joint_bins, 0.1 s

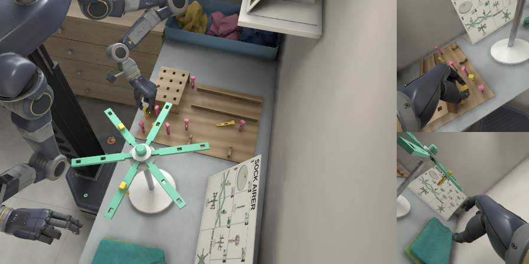R joints 105 19 -10 109 85 -108 -64, 255 -475 1050, 59 -2 -81, 79 21 57, 70, tips 15 4 125, 24 89 126, 6 89 125, -10 40 66, -21 39 60. L joints 38 69 -137 137 0 -81 121, 275 51 910, -2 -26 -97, -100 8 0, 4, tips 15 -33 125, 16 -58 126, 7 -44 65, -10 -42 58, -21 -41 52. Torso joints 626. Base. Camera 623 -575 1893, -10 50 -86, 97 25 3

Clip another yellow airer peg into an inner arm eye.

128 128 128 128 128 128 128 188 128 128 128 128 128 128 128 128 128 128 128 128 128 128 128 128 134 144 135 144 124 121 0 128 128 128 128 128 128 128 128 128 128 128 128 128 128 128 128 128 128 128
